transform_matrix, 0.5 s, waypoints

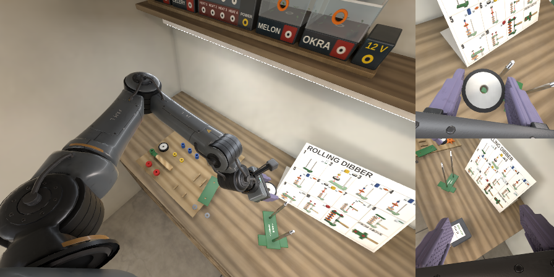R 543 -399 553, 30 66 -69, 94 -10 32, 94. L 501 142 259, 65 -26 -71, -38 -92 -1, 56. Base. Camera 200 63 838, 32 52 -79, 85 -53 0
right matrix: -0.141 0.943 0.301 0.543 0.743 -0.101 0.662 -0.399 0.654 0.317 -0.686 0.553; gripper: 0.094
left matrix: 0.654 -0.381 0.653 0.501 -0.275 -0.924 -0.264 0.142 0.704 -0.007 -0.710 0.259; gripper: 0.056
base: 0.000 0.000 0.000

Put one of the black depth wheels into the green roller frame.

right matrix: -0.142 0.943 0.301 0.543 0.744 -0.099 0.661 -0.399 0.653 0.318 -0.687 0.553
left matrix: 0.652 -0.392 0.649 0.535 -0.281 -0.920 -0.274 0.083 0.704 -0.004 -0.710 0.253; gripper: 0.044
